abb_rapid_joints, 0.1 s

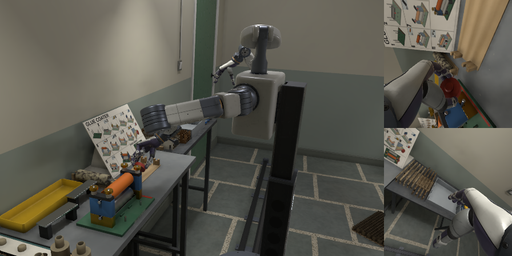R joints 2 70 52 130 87 -112 26, 340 -423 395, 0 0 -100, 100 0 0, 96, tips 15 -12 123, 21 106 124, 4 106 125, -13 107 122, -28 104 102. L joints 81 48 -112 121 28 -99 60, 476 302 102, -7 72 -69, -99 5 15, 46, tips 15 -17 124, 24 -78 125, 6 -78 125, -10 -43 56, -22 -42 51. Torso joints 780. Base. Camera -241 1412 701, 37 -88 -30, -91 -40 4
T_ROB_R: MoveAbsJ [2.1,70.1,51.6,130.5,86.8,-111.8,26.0], vmax, fine, tool0;
T_ROB_R: g_MoveTo 96.0;
T_ROB_R: Set_thumb [15.0,-12.0,123.1];
T_ROB_R: Set_index [21.1,105.7,124.2];
T_ROB_R: Set_middle [4.0,106.2,125.3];
T_ROB_R: Set_ring [-12.5,106.7,121.6];
T_ROB_R: Set_little [-28.1,104.4,102.2];
T_ROB_L: MoveAbsJ [80.6,47.8,-111.6,120.5,28.2,-99.4,60.4], vmax, fine, tool0;
T_ROB_L: g_MoveTo 45.5;
T_ROB_L: Set_thumb [15.2,-17.5,124.2];
T_ROB_L: Set_index [24.0,-78.2,125.2];
T_ROB_L: Set_middle [6.0,-77.8,125.2];
T_ROB_L: Set_ring [-9.7,-42.7,55.7];
T_ROB_L: Set_little [-21.6,-41.6,50.6];
Set_torso [780.3];
Set_base [0.0,0.0,0.0];

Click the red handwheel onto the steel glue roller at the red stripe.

T_ROB_R: MoveAbsJ [2.3,70.6,51.6,130.2,87.2,-111.8,26.2], vmax, fine, tool0;
T_ROB_L: MoveAbsJ [81.3,45.0,-115.0,118.6,28.5,-104.8,59.0], vmax, fine, tool0;
T_ROB_L: g_MoveTo 30.7;
T_ROB_L: Set_thumb [17.2,-45.4,117.2];
T_ROB_L: Set_index [22.1,-62.4,122.3];
T_ROB_L: Set_middle [5.9,-63.9,121.7];
T_ROB_L: Set_ring [-9.9,-42.1,55.8];
T_ROB_L: Set_little [-21.3,-41.6,50.6];
Set_torso [777.6];
Set_base [0.0,0.1,0.0];
